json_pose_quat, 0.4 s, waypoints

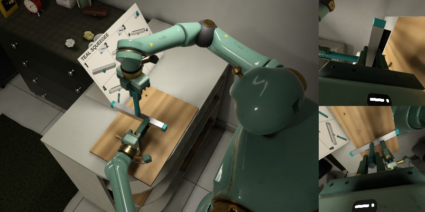R 519 -63 279, 0 1 -100, -97 23 0, 21. L 473 -46 144, 1 -100 0, 1 0 -100, 25. Base. Camera 131 428 1090, 29 -49 -82, -88 -48 -2
{"right": {"position": [0.519, -0.063, 0.279], "rotation": [0.006, -0.620, 0.785, 0.004], "gripper": 0.021}, "left": {"position": [0.473, -0.046, 0.144], "rotation": [0.004, -0.001, 0.709, -0.705], "gripper": 0.025}, "base": [0.000, 0.000, 0.000]}

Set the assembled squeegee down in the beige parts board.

{"right": {"position": [0.519, -0.064, 0.279], "rotation": [0.005, -0.628, 0.778, 0.004], "gripper": 0.046}, "left": {"position": [0.473, -0.046, 0.145], "rotation": [0.005, 0.002, 0.707, -0.707], "gripper": 0.000}}
